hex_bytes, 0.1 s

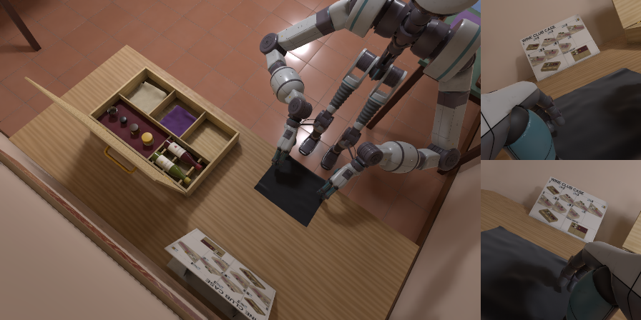R 311 1346 602, -1 95 -30, -57 -26 -78, 59, tips 21 18 153, 30 98 155, 5 98 155. L 501 1346 462, -29 95 -9, 58 26 77, 60, tips 21 -18 153, 30 -98 155, 5 -98 155. Base. Camera 2197, 7 91 40, 100 -8 0

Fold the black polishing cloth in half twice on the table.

80080080080080080066B8008008008008008008008008008008008008008008006427FE8087F4800800800800800800800800800
